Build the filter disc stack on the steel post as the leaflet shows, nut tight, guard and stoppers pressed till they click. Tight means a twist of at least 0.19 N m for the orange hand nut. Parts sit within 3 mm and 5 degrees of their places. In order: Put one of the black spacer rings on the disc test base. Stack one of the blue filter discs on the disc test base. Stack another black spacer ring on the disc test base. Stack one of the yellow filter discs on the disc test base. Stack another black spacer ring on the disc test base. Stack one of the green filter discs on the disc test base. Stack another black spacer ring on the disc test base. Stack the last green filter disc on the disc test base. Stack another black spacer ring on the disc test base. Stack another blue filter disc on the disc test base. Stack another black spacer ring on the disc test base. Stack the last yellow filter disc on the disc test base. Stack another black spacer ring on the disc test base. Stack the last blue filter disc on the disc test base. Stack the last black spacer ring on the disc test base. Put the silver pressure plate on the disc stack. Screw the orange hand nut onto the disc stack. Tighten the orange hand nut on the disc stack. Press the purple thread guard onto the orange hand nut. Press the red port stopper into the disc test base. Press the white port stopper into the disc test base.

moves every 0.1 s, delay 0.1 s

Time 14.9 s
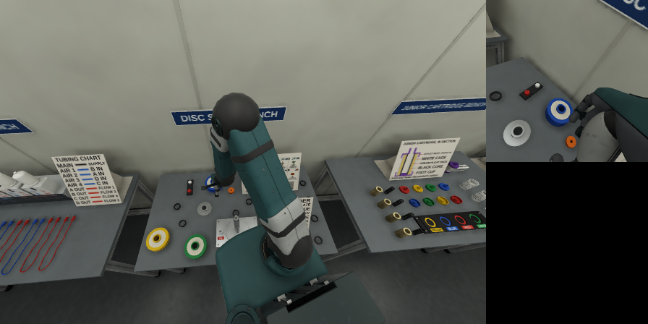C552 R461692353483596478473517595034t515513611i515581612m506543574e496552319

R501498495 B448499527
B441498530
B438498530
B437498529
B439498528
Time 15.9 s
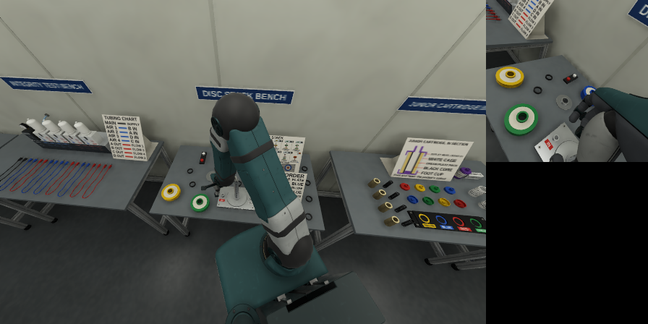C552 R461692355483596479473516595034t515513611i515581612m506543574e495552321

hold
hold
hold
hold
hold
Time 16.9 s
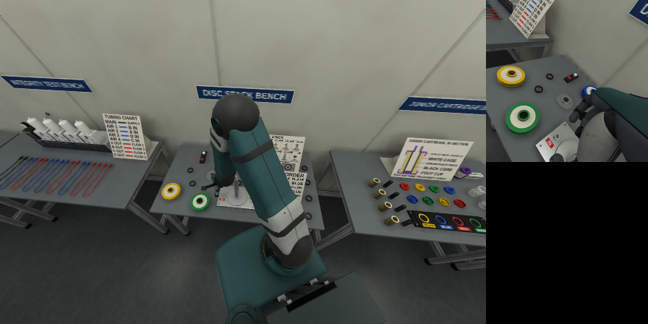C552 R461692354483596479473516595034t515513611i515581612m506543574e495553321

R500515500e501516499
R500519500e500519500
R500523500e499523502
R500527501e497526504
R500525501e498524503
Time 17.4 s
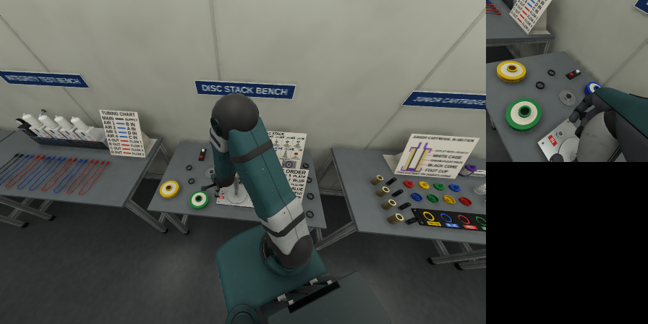C552 R461693354483596479473516595034t515513611i515581612m506543574e495554322

R501522500e500522501
R501520499e501520499
R501521499e500521499
R500522500e500522500
R500521501e500521499
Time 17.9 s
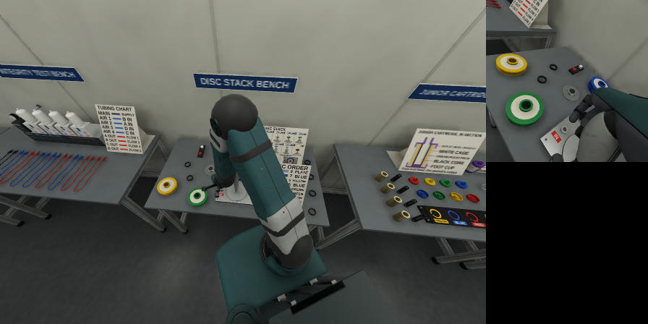C552 R461694354483596479473516595034t515513611i515581612m506543574e494554322

R500521500e500521500
R500520500e500521500
R500521500e500521501
R500521500e500521500
R500520500e501521499
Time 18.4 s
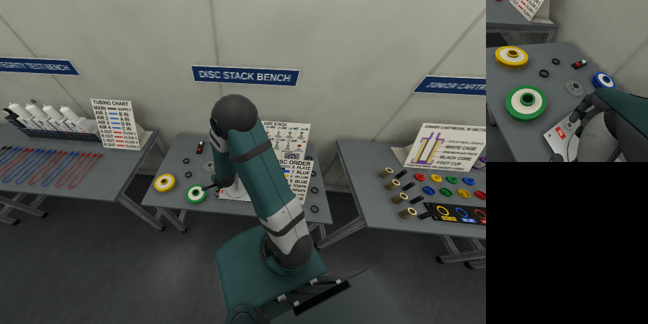C552 R461694354483596479473516595034t515513611i515581612m506543574e494554322

R500521500e501521499
R501522500e500522500
R500522500e500522500
R500521500e500521500
R500520500e500521500
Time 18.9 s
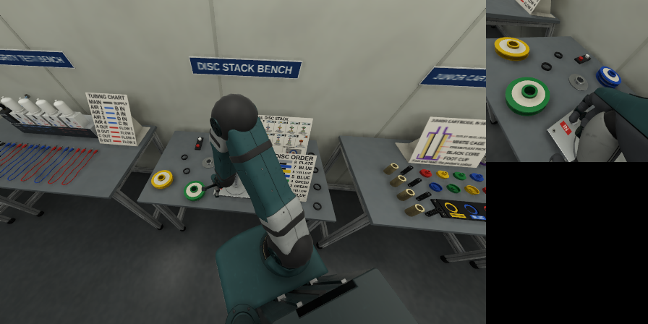C552 R461694354483596479473516595034t515513611i515581612m506543574e495554321

R501521500e500521501
R500520500e500520500
R500521500e500521500
R500521500e500521500
R500520500e501521500
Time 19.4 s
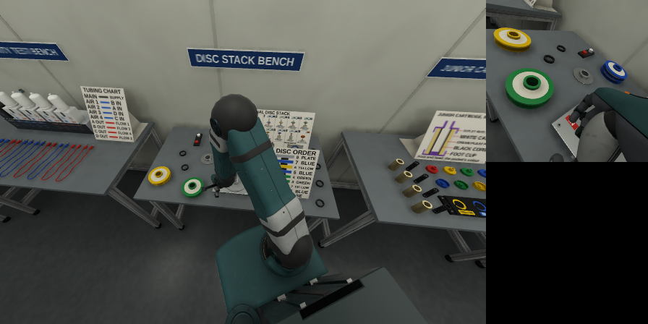C552 R461694354483596479473516595034t515513611i515581612m506543574e494553322

R500518500e502519498
R500515500e504517496
R501510500e503512497
R500505500e501506499
R500502500
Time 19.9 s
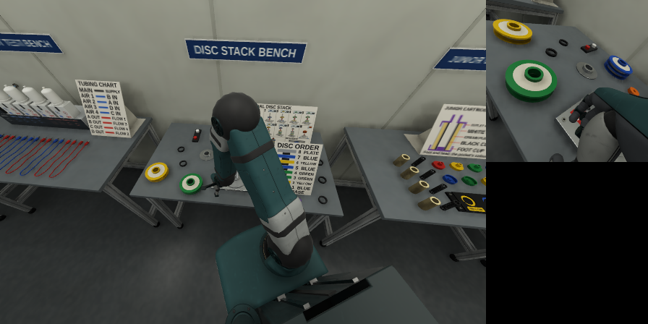C552 R461692354483596479473516595034t515513611i515581612m506543574e496552320

hold
hold
R501500503t500499501i500501501
R501497518499499497500t500499502
R501494535497499494500t500498503i500503504
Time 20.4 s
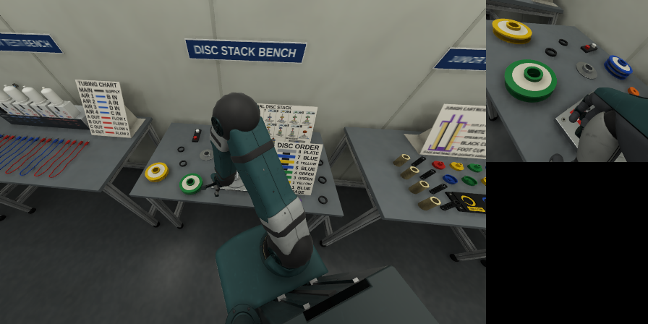C552 R461691357485596478473517595036t515512612i515582613m506543574e496552321

R500491548496497491500t500498503
R500489554495496490500t500497504i500504506
R498487557494495490500t500498505i500503505
R498488556493494491500t500497505i500503505
R507493554494495492500t500497506i500502504
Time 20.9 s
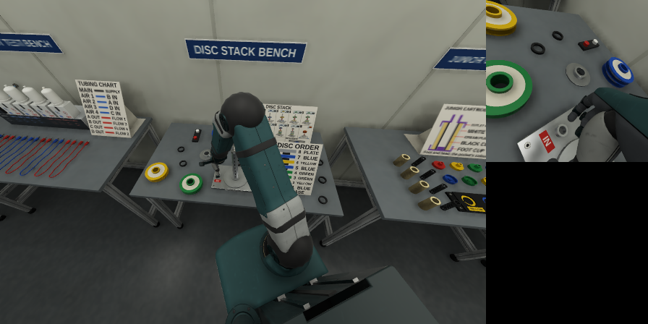C552 R461686384503595468470532590043t515508619i515588621m506543574e499558329

R520500551495497494500i500501503
R531506545497499495500
R539511538498501497500t500499501
R546515526497503497500
R550516516496504497500
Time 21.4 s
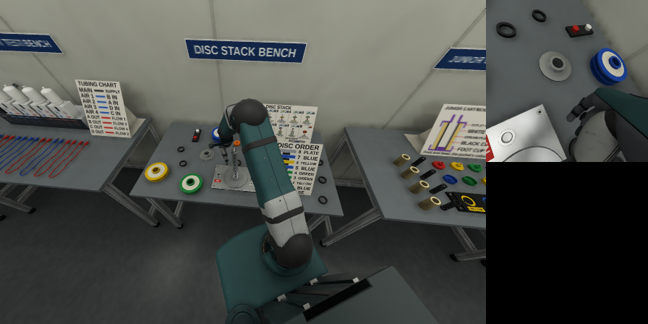C552 R477689405511591461472541587046t515505623i515589624m506543574e505568341

R546515507495504497500
R536512502496504498500
R521508499497502499500
R509503499
R502500500500500500500
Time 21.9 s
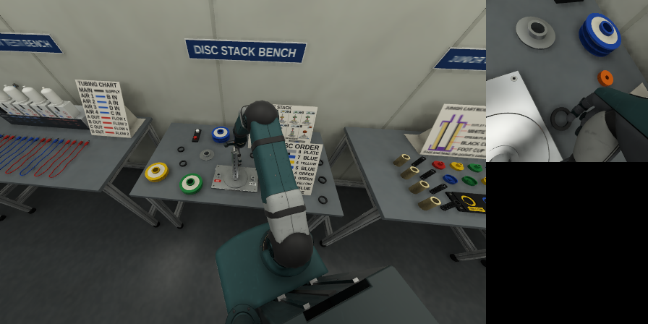C552 R492694406512588454478547585046t515505623i515589624m506543574e511572345

hold
R500502500
R500511500
R500521500
R501525503
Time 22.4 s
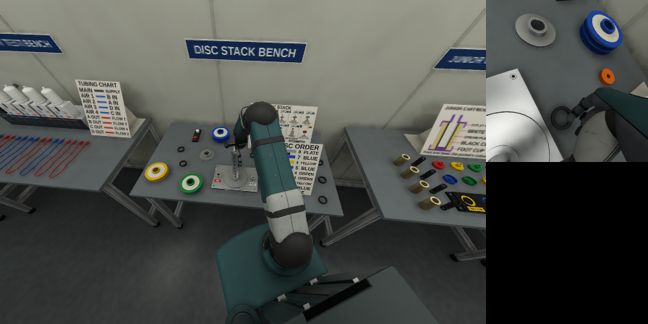C552 R492699406512588454478547586046t515504623i515589624m506543574e511575347

R501522507500501500500
R501513517
R502505525501502500500
R503501529
R502499528500502500500
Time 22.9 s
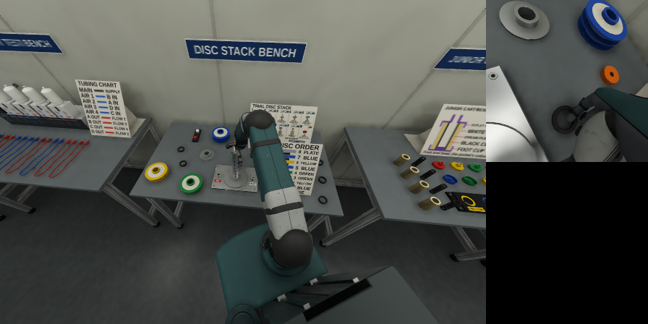C552 R493705415511588454480547586046t515504623i515589624m506543574e512585352

R501495517500501500500
R500489504
R500480498
R500475498
R500482500
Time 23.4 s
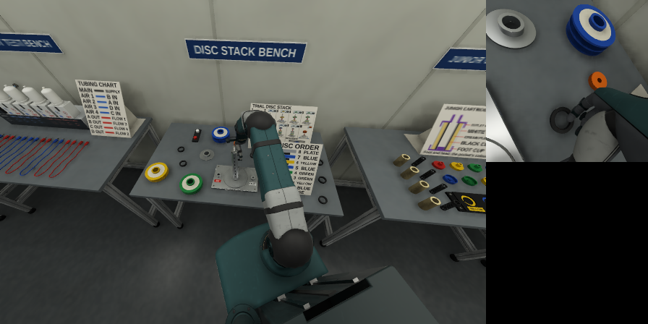C552 R493697419510588454481547586046t515504623i515589624m506543574e512583352

R500493500
hold
hold
R501501500504505502500t500502499i500499500
R501502501507510503500t501505501i501495500m500500499
R502502501509513505500t500500499i500498496m500501500
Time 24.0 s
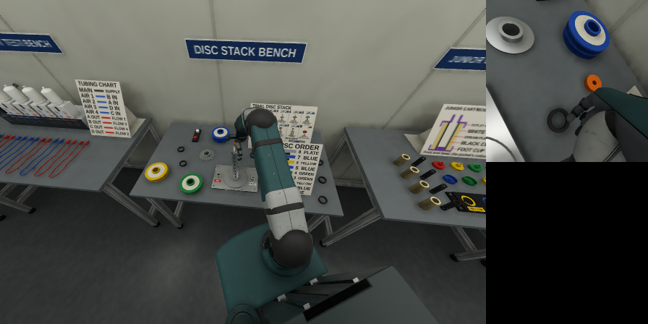C552 R493696419507590457484544589045t515506623i515588624m506543574e513580350

R502503501510514506500t500502493i500498493
R502503501511515507500t500506499i500496501m500500499
R502503501511515507500t500499499i500500498m500499500
R503503501511515508500t500501494i500499495
R503504501510514508500t500504498i500496499m500500499
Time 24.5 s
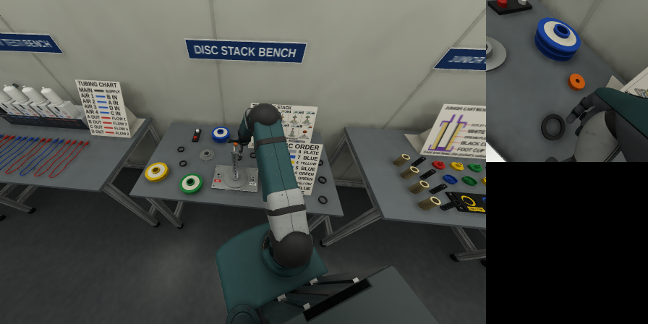C552 R493698421487596475505526597038t515509621i515583620m506543574e515574348

R502504501510514509500t500499497i500500497m500500501
R502504501510513509500t500502495i500499496m500500501
R502504501511513510500t500505498i501495498m500500499
R502504501511513511500t499500497i500500496m500501500
R502505500510513511500t500502500i500498499
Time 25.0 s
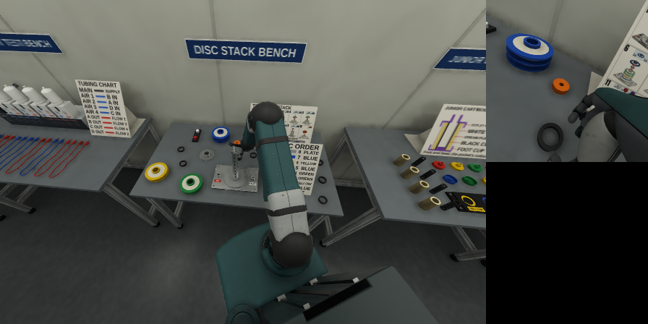C552 R494700423467594499526510596032t515514615i516579615m506543573e516574348

R502505500510512511500t501508498i501493498m500500498
R502505501510511512500t500500499i500500499m500499500
R502505501510511512500t500502499i500498499m500500499
R502505501509510511500t499495498i499506499m500500502
R501505500507507509500t500496498
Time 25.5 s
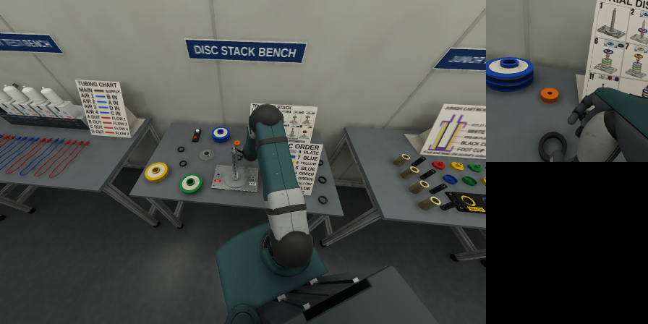C552 R494702424450584524544501590028t515516613i516577612m506543573e516579351

R500502501504504505500m500500501
R500501500
hold
R501500500500500500500
R500501500
R496509502
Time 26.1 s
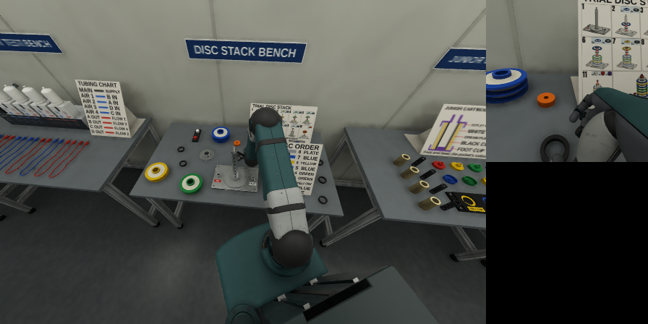C552 R494702424446579530549500587034t516513611i515581612m506544574e516581351

R492517504500499500500
R492520504500499500500
R494518503500499500500
R496515502
R497511501
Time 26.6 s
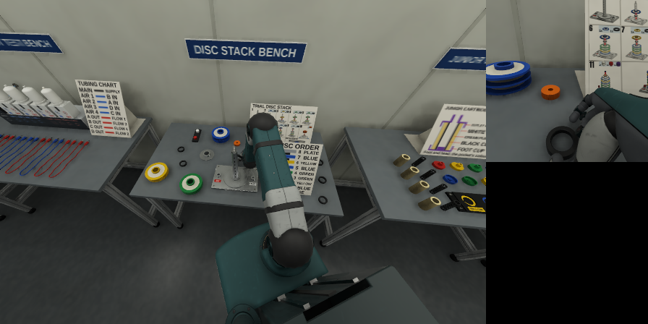C552 R491711426446579529547500588034t516513611i515581612m506544574e514589354

R499506501
hold
hold
Rt499502500i500498500
Rt499505499i500495499m500500498
Rt500509499i501492498m500500497
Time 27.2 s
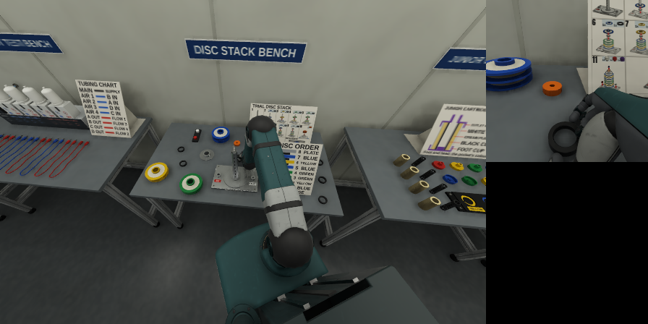C552 R490712427446579529547500588034t516513611i516580611m506544574e514590355

Ri501493498m500500497
R500502500t499506499m500500497
R500503500t499504499m500500497
Rt500507496i501494496m500500497
Rm500500497
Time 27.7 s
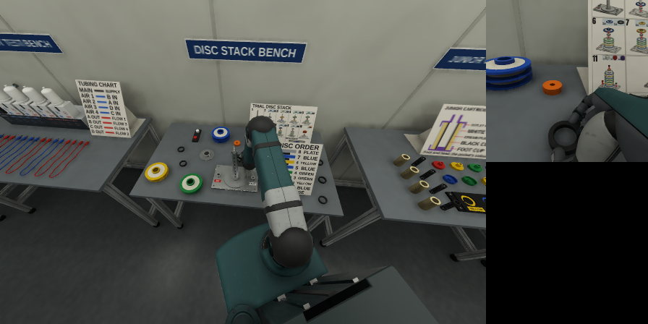C552 R490713426446579529547500588025t517519609i516575609m506544569e514591355

R500497500i501494497m500500497
R501486500t500508498i501492498m500500497
R501473500m500500497
R501463500
R500462500m500501498
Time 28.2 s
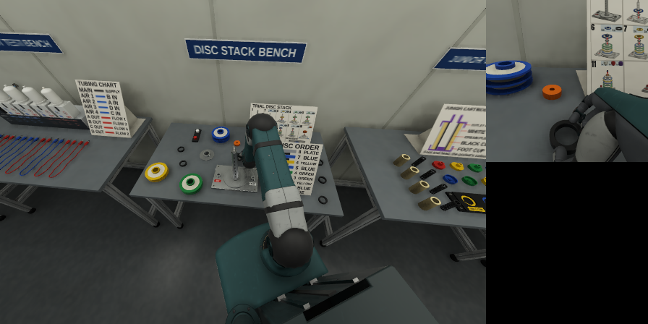C552 R491706426446579529547500588024t517520607i516574608m506544564e514583352

R500466499
R500478499
R500489500
hold
hold
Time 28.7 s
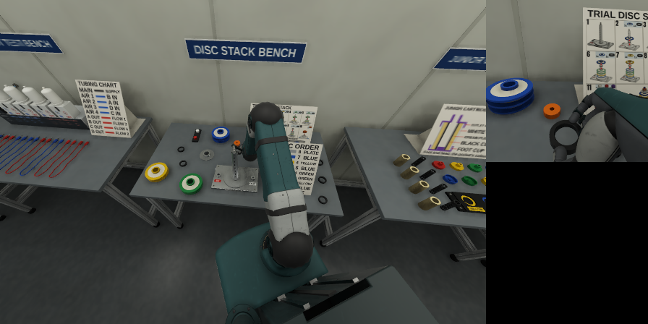C552 R491693426446579529547500588024t517520607i516574608m506545563e515574348

R499483499
R499466498
R499453496
R498450494500499500500
R497448492
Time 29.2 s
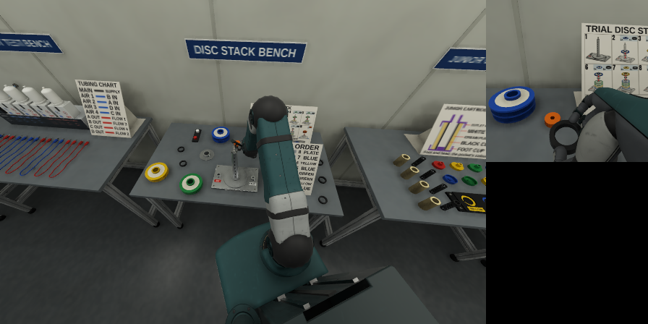C552 R491679425446579529547500588024t517520607i516574608m506545563e517561339

R495448489500498500500
R492450484
R490453479499497500500
R489455474499497500500
R489458470500496500500
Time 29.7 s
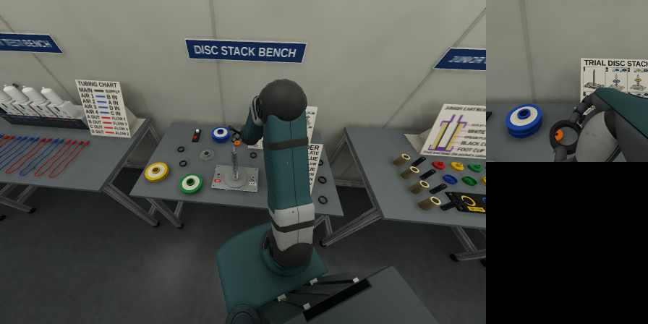C552 R488653417445579527544500590024t517520607i516574608m506545563e519544319

R491461465500496500500
R494465461500497500500
R498475456499497500500
R502485453
R504496457499498500500
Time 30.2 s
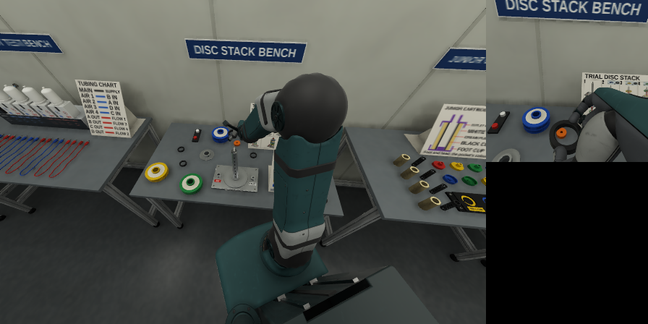C552 R486636397444579525540500592024t517520607i516574608m506545563e524533294

R503503465
R501504480
hold
R499501499
hold
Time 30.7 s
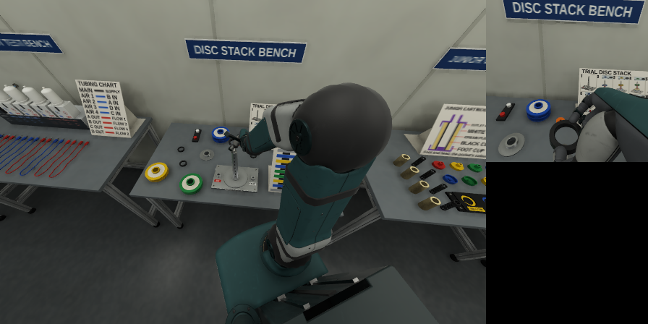C552 R487636385443579524538500592024t517520607i516574608m506545563e526532287

hold
hold
R500514500
R500528500
R500531501
R500527501
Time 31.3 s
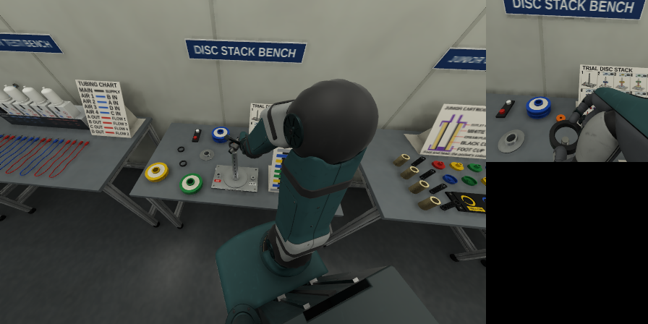C552 R487643384443579523538500592024t517520607i516574608m506545563e523533295

R500522499
R500520499
R500526500
R501534500
R501544500
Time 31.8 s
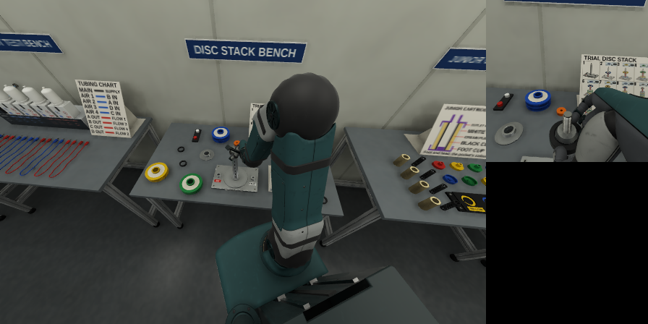C552 R487656385443579523538500592024t517520607i516574608m506545563e519539310

R500550501
R500553501
R500553500
R501553500
R501553500t501505499i501495498
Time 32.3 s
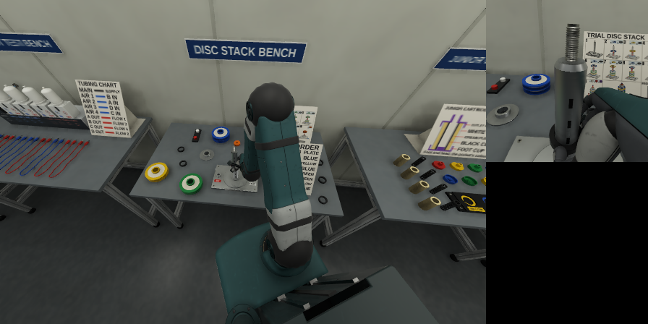C552 R487683385443579523538500592024t517520607i516574608m506545563e511558335

R501549500t501504499
R501544500t501503499i501496499
R501533500t500504499i500495499
R501522500t500506499
R501510499i500494498
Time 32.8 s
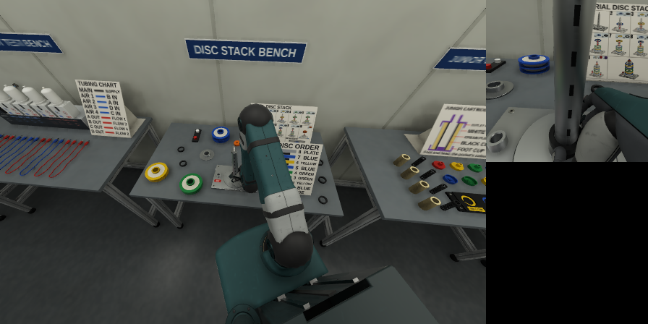C552 R487705384443579523538500592025t517519607i516574607m506545563e507578348

Rt501507499i501493498
Rt501508499
hold
Rt500506499i501494499
Rt500502500i500498500
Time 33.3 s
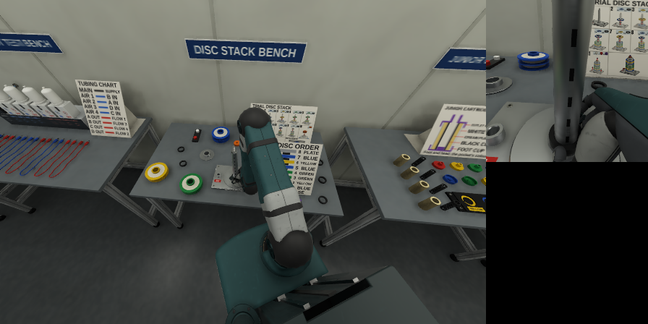C552 R487706384443579523538500592025t517519607i517574607m506545563e507579348

R500498501t500499500i500501500
R500497501t499497501i499503500
R501494500t499495503i499505502
R508483496500502500500t497492507i499507506m500499505
R517471493500503500500t498495503m500498507
R524463495500505499500t499498502i500502503m500499507
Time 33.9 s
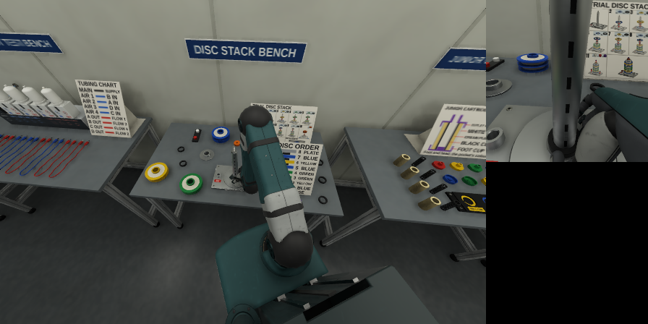C552 R489701384444579524540500592035t515512612i515582612m506544566e510572345

R528461500499506499500m500500506
R531460510498507498500
R532461519497507497500m500500503
R529463530496507498500
R522467538497506499500
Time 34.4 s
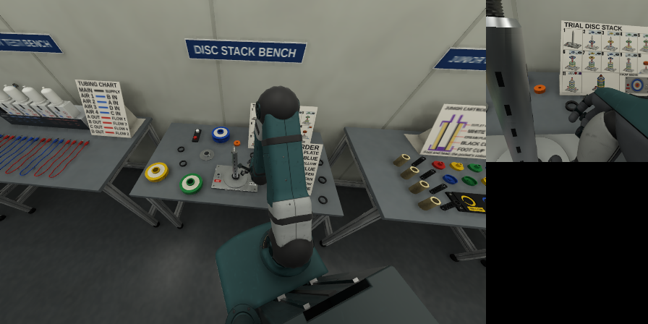C552 R503683387448581528549501587036t515511613i515582614m506543573e520555333

R510475547498504500500
R498485552499502501500
R487494553500501503500
R480500552501500504500
R476505550502499503500
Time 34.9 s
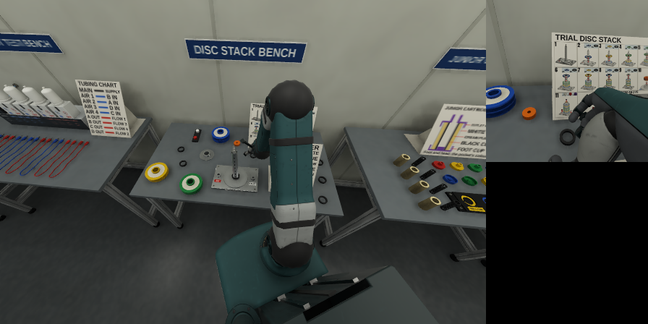C552 R504672414448581528554505584036t515511613i515582614m506543574e522554332

R473508549502499503500
R471511548502498502500
R469514546502497501500
R466518543502495500500
R465522540502495499500
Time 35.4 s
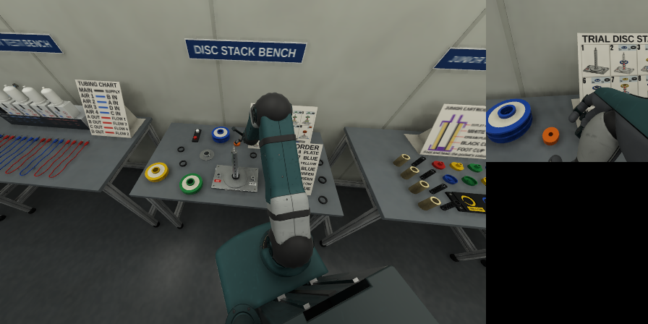C552 R489677439444578528550506586036t515511613i515582614m506543574e515569345

R464523539502494499500
R465523537503494498500
R469520532503495498500
R475516525503496499500
R486509514
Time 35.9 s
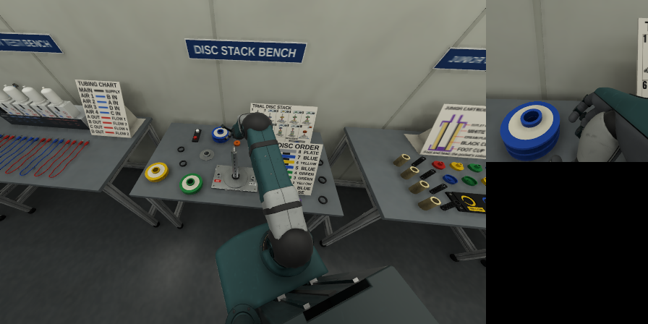C552 R471688457444579524542502591036t515511613i515582614m506543574e508591353

R495504505502499500500
hold
hold
B504500500
B516500500
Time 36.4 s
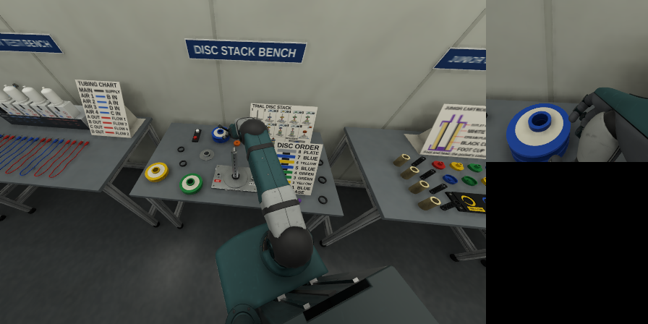C552 R469689460444579525540500592036t515511613i515582614m506543574e507593355

B531500499
B538500497
B533500496
B518500496
hold
